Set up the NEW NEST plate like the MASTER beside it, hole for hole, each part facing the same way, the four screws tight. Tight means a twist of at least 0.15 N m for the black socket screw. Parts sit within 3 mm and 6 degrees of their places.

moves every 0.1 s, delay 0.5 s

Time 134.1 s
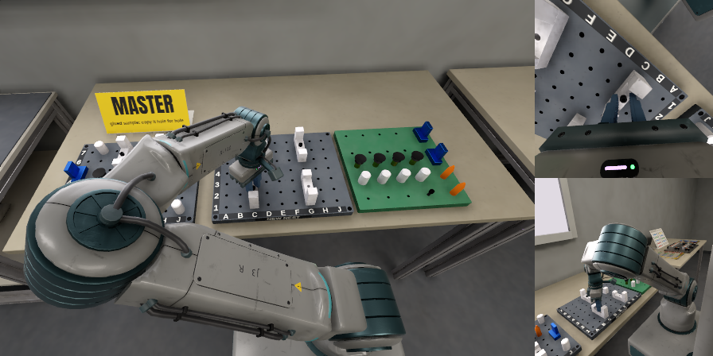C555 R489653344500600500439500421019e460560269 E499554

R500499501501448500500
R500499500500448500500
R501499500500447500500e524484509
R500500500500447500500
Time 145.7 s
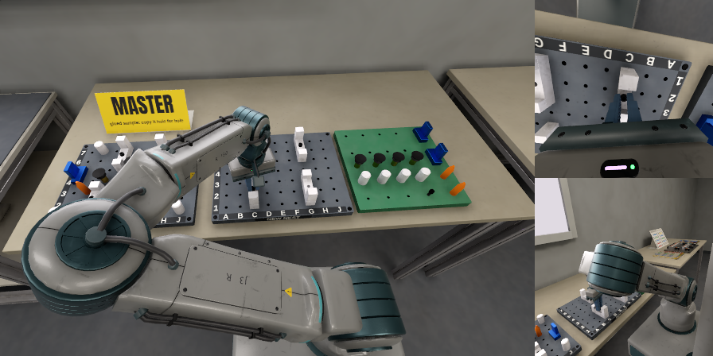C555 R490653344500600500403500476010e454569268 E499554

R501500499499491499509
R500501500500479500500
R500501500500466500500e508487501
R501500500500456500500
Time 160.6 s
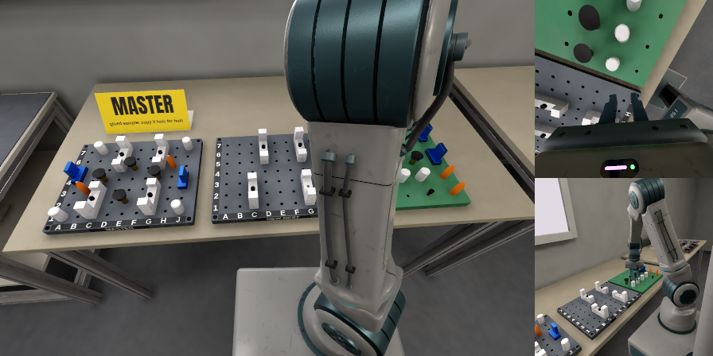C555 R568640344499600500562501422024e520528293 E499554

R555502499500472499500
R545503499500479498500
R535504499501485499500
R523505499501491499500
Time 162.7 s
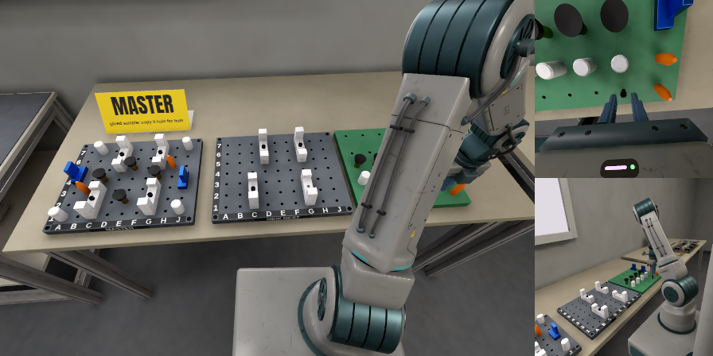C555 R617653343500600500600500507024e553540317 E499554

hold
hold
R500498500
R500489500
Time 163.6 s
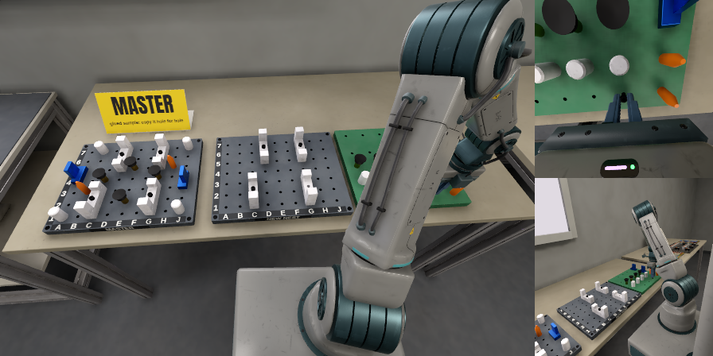C555 R617657343500600500600500507011e554542320 E499554

R445482502499461500500e479480459
R446491502499457500500e485485464
R450498503500456500500
R453500502500456500500
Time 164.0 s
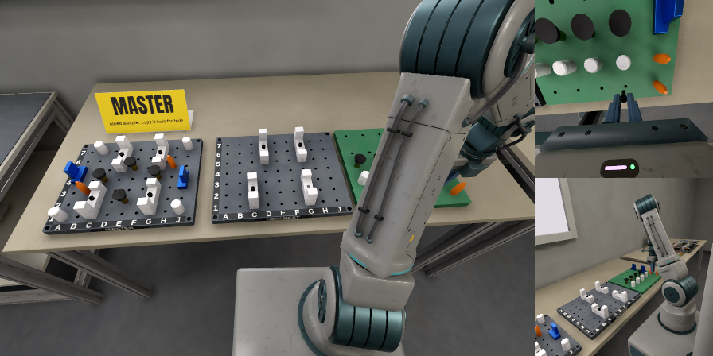C555 R615643343500600500600500508011e548535312 E499554

R456500502500456500500
R457500502500456500500
R457499502500456501500
R457499502500456500500
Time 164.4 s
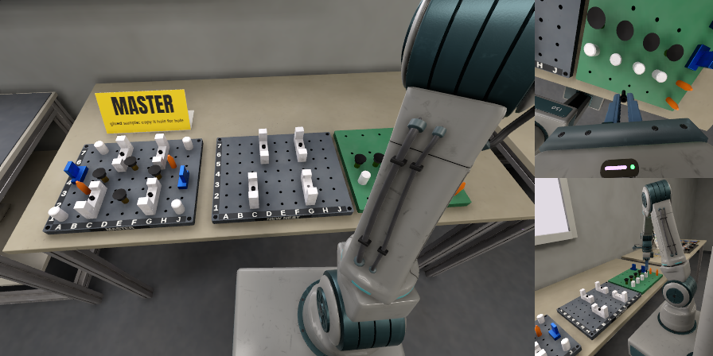C555 R594634344500600500583500556011e540527294 E499554

R456500502500456500500
R455501502500456500500
R452501502500456500500
R450504502500457500500
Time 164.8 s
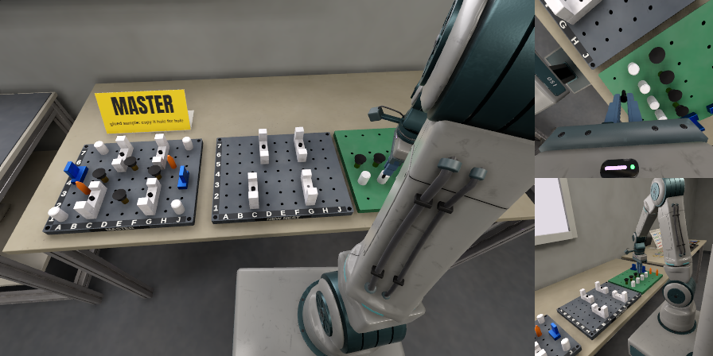C555 R575634345500600500531500595011e538524283 E499554

R451508502500462500500
R455513502500468501500
R465518502500479501500
R477520501500489501500
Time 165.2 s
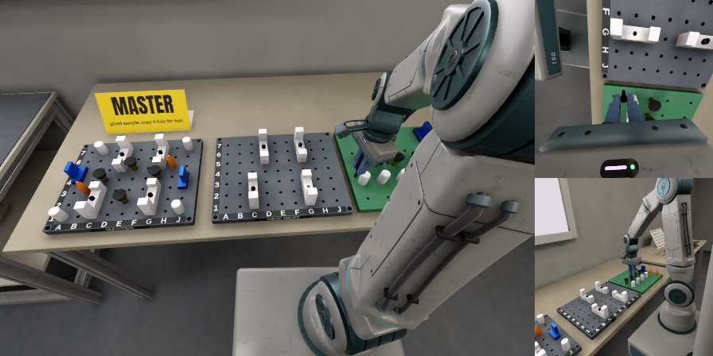C555 R554634346500600500459500591011e537522277 E499554

R488517501
R495512501501499500500
R499507500
R500502499500500500500
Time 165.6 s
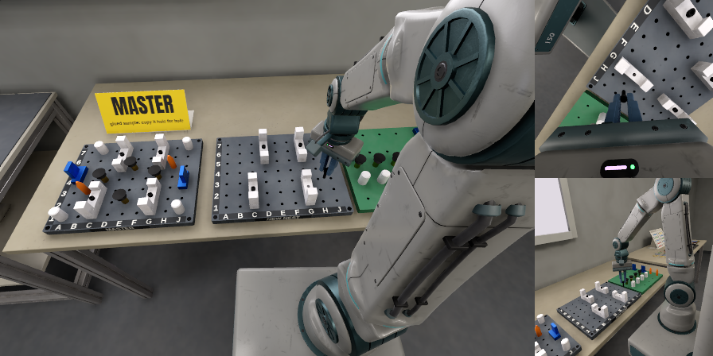C555 R536637347500600500421500561011e534523278 E499554

R501500500
hold
hold
hold
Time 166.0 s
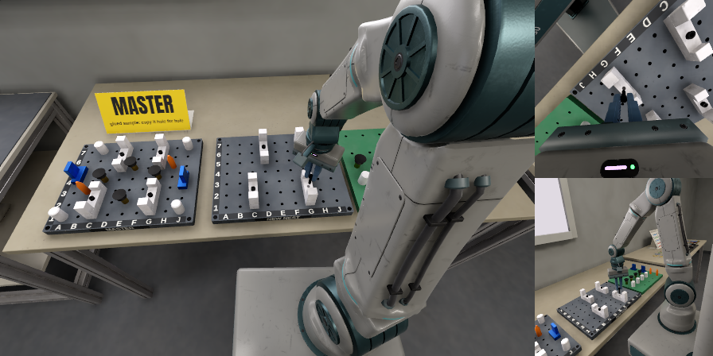C555 R529644347500600500415500553011e531524284 E499554

hold
R500501500
R500502500
R500504501
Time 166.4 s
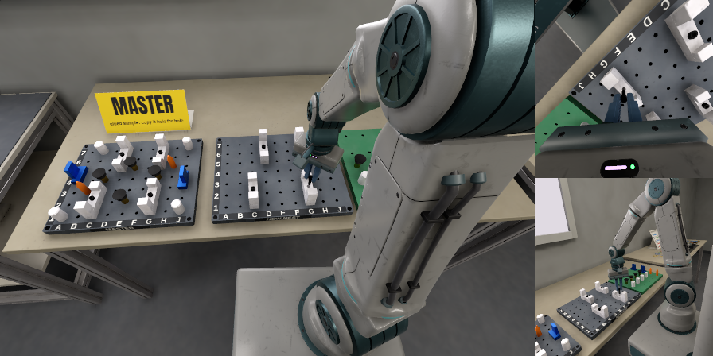C555 R529645347500600500415500553011e531524284 E499554

R500505501
R500506500
R500506499
R500506500
R500506500
R500506500
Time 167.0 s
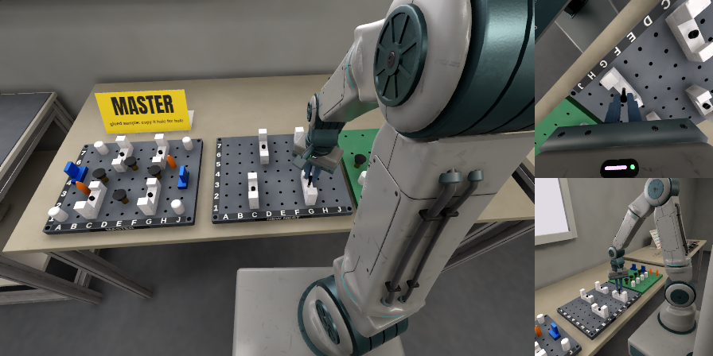C555 R529646347500600500415500553011e530524286 E499554

R500505500
R500505500
R500506500
R500506500
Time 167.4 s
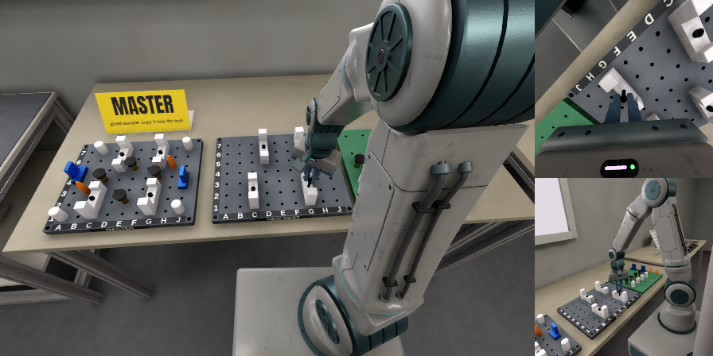C555 R529649347500600500415500553011e530525288 E499554

R500506500e495502504
R500505500
R500503500
hold
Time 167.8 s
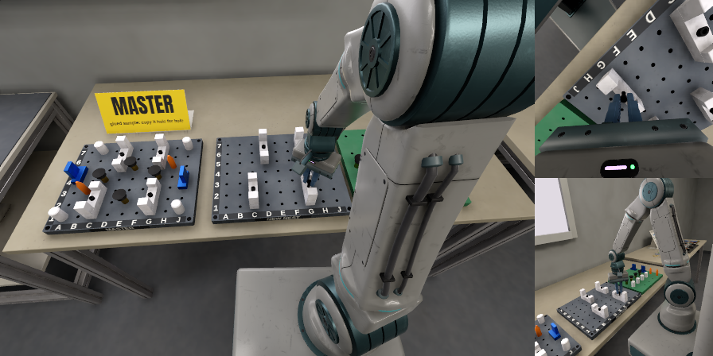C555 R529651347500600500415500553011e529525289 E499554

hold
R500500500500503500500
R500500500500508500500
R500500500500521500500
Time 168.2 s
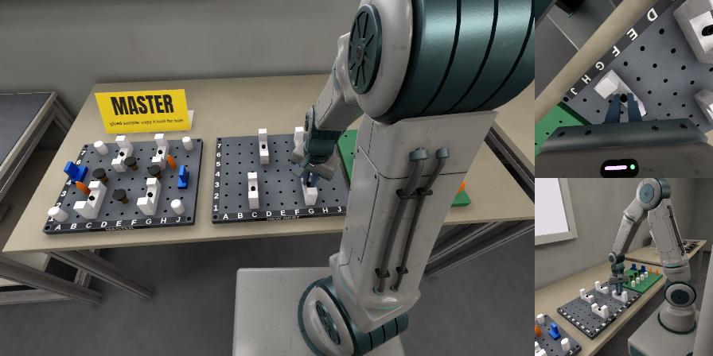C555 R529653347500600500415500553011e528526291 E499554

R500500500500534500500
R500500500500544501500
R500500500500549501500
R500500500499552500500e490501500
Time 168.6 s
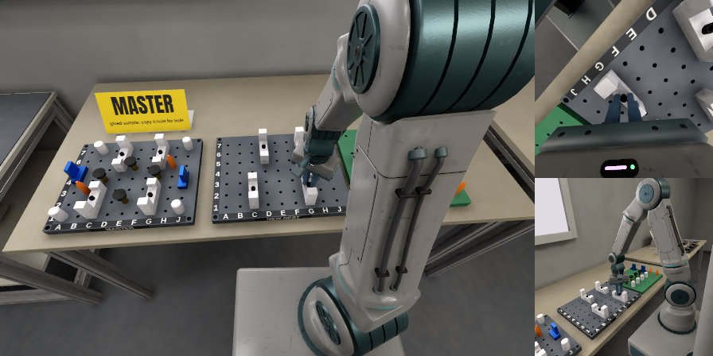C555 R529653347500600500417500555011e528526292 E499554

R500500501499553500500
R499500501500553501500
R500500501500553501500
R500500501500553500500e488501500
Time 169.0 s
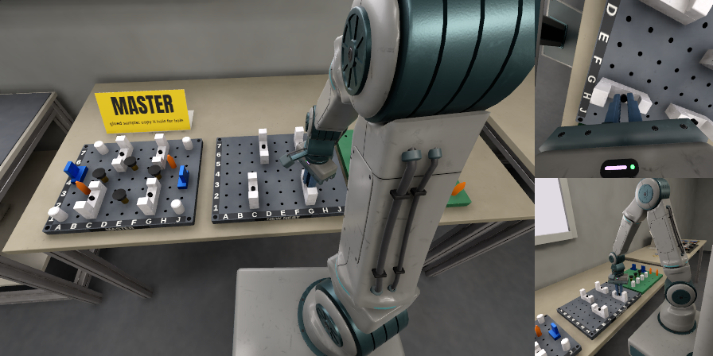C555 R529653347500600500456500590011e526526291 E499554

R500500501500553500500
R500500502500553501500
R500500502500553501500
R500500502500553500500e484504500
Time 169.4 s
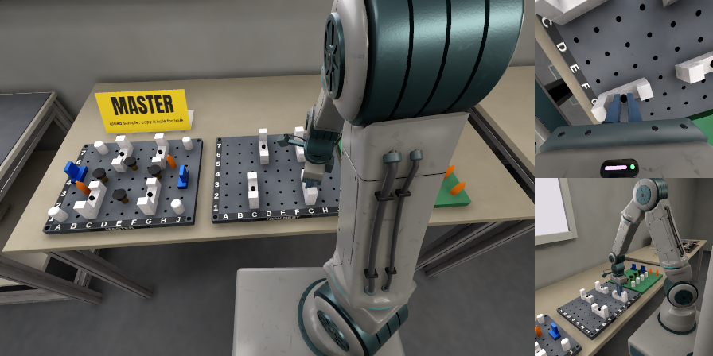C555 R529653347500600500532500595011e523527291 E499554

R500500502500553500500
R500500502500553501500
R500500502500553501500e480506501
R501500502500553500500
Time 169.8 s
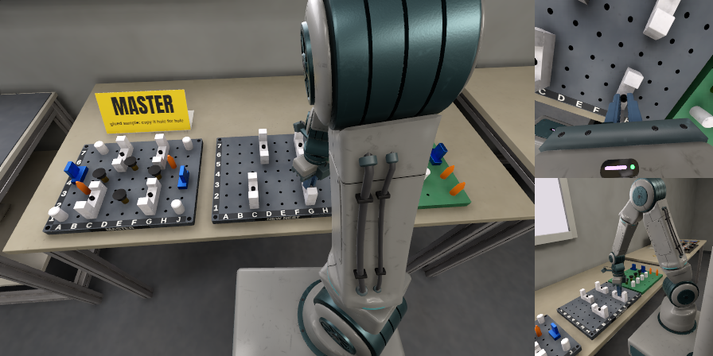C555 R529654347500600500589500545011e518527291 E499554

R501500502500553500500
R501500502500553500500
R501500502500553500500e471512501
R501500501500553500500
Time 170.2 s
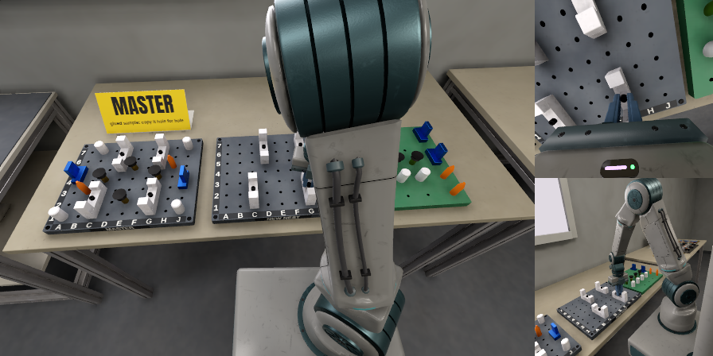C555 R529653347500600500595500469011e512529291 E499554

R501500501500553500500
R501500501500553500500e467519503
R501500501499553500500
R501500501499553500500
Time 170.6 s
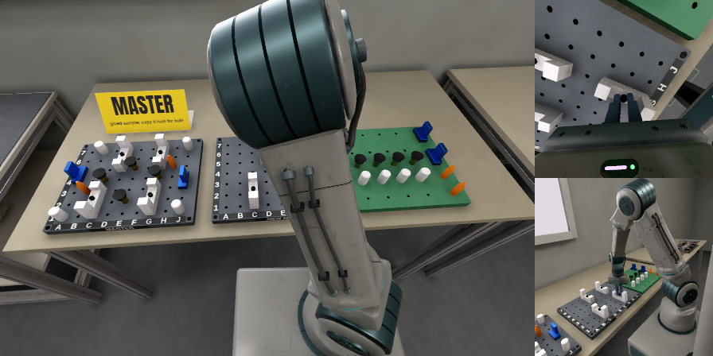C555 R529653347499600500546500411011e502532291 E499554

R501500500499553500500
R501500500500553500500
R501500500499553500500e471527505
R501500500499553500500
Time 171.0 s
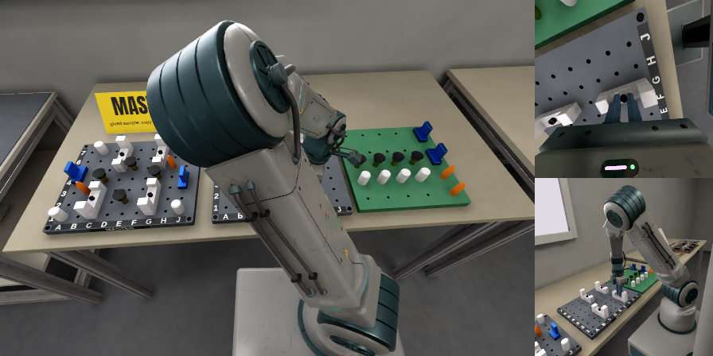C555 R529653347499600500470500405011e490538292 E499554

R501500500499551500500
R501500500500544500500
R500500500499534500500
R500500500499519500500
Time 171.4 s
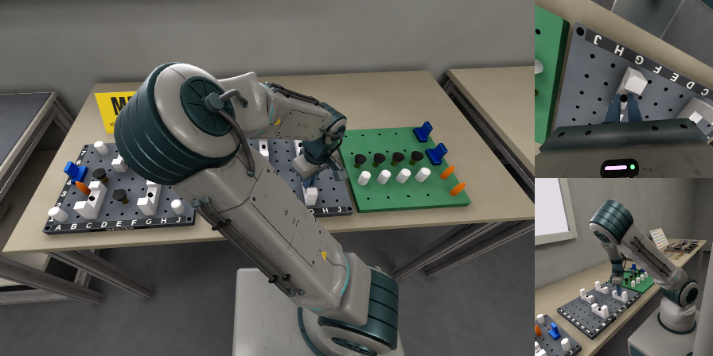C555 R529653347499600501412500453011e478548293 E499554

R500500500500507500500
hold
hold
R500500500500497500514
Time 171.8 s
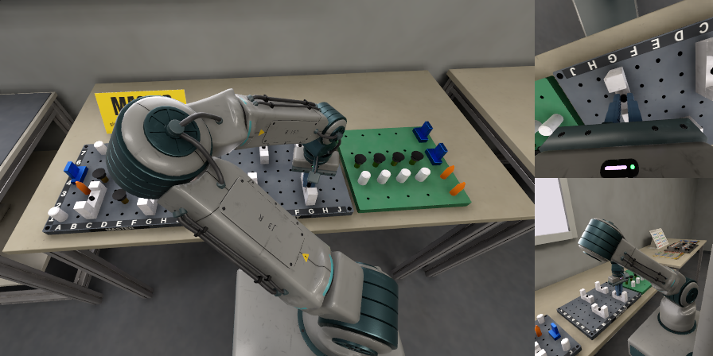C555 R529653347500600501402500521011e468558296 E499554

R500500500500491500508e501499499
R500500500500479500500
R500499500500467500500
R501499500501456500500
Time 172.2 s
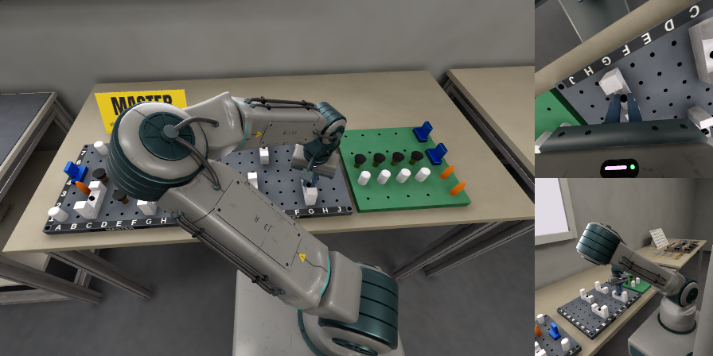C555 R529653347500600500405500532011e466560296 E499554

R501499499501450500500
R500499499500448499500
R500499500500448499500e523478496
R500499501501448500500
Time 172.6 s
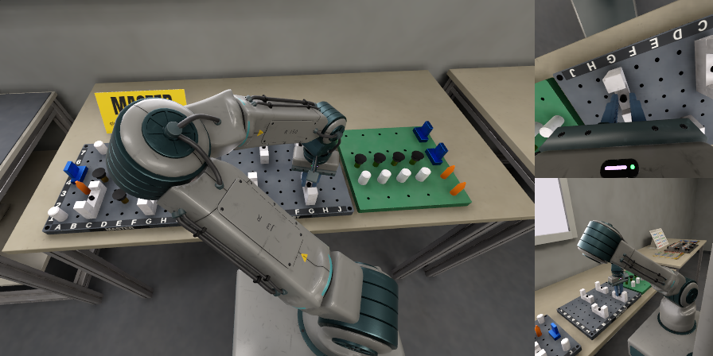C555 R529653347500600500401500511019e468559296 E499554

R501499500501447500500
R500499499500447500500
R500500500500448499500e528483497
R500500501501448500500
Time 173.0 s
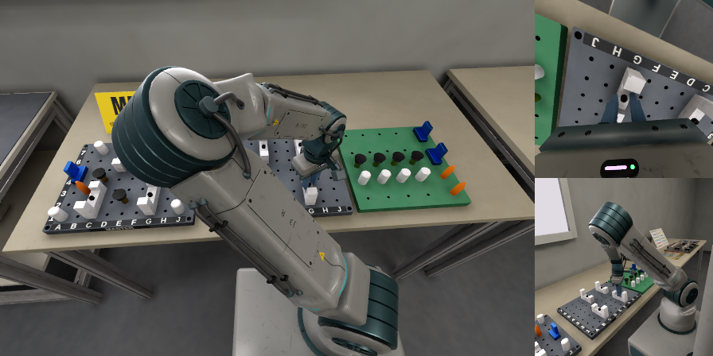C555 R529653347500600500419500442019e476549293 E499554

R500499500501448500500
R501499500500448500500e526487499
R500499500500447499500
R500500500500447499500
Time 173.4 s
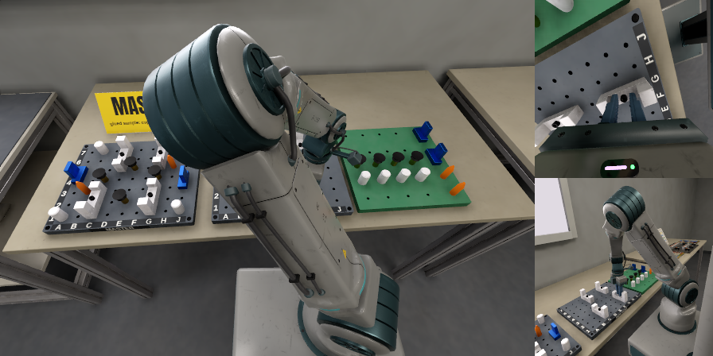C555 R529653347500600500483500401019e489539292 E499554

R500500500501448500500
R501500500501448500500
R500499500500448500500e517495500
R500499500500448499500
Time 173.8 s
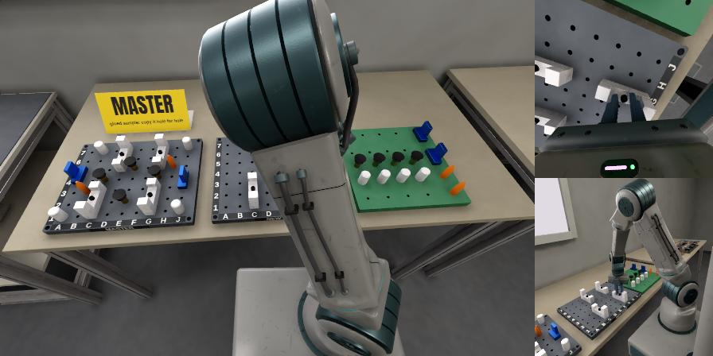C555 R529653347500600500565500424019e504531291 E499554

R500500500500448499500
R501500500500447500500
R500500500501447500500
R500500500501448500500
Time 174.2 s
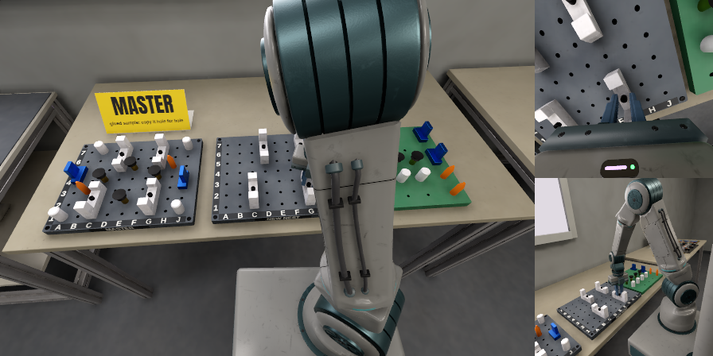C555 R529653347500600501598500481019e512529291 E499554

R500500499500448499500
R500500500500448499500e506499500
R500500500501449500500
R500500500500456500500
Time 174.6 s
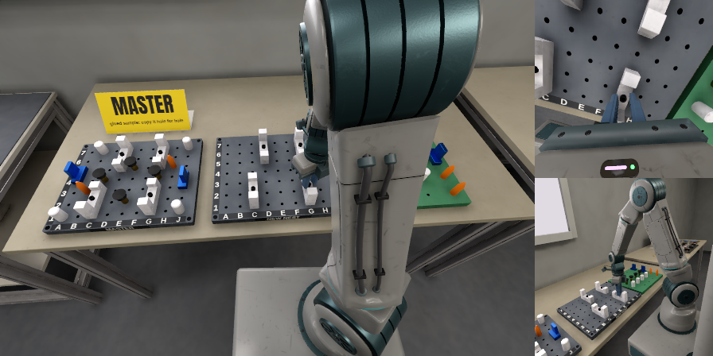C555 R529653347500600500583500556019e518527291 E499554

R501500500500466500481
hold
R499500501501502500500
R500500501500520500500
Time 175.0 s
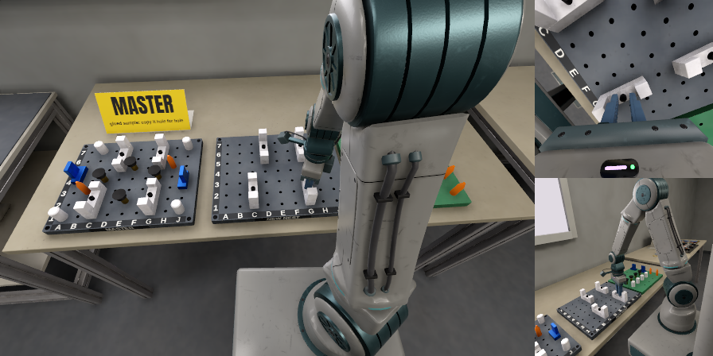C555 R529653347500600500521500598019e522526291 E499554

R500500501500534500500
R500500501500544500500e490501499
R499500501500550500500
R500500501500553500500
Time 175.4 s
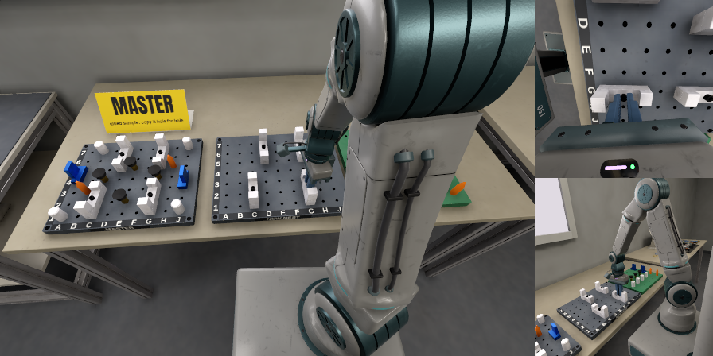C555 R529653347500600500483500599011e525526291 E499554

R500500501500554501500
R500500502500554501500
R500500502500554501500e485503500
R500500502500554500500
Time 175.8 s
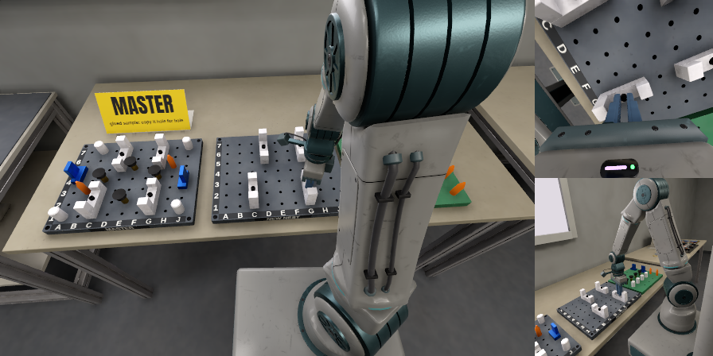C555 R529653347500600500533500594011e523526291 E499554

R500500502500554500500
R500500502500554500500
R500500502500554500500e479505501
R501500502500554500500
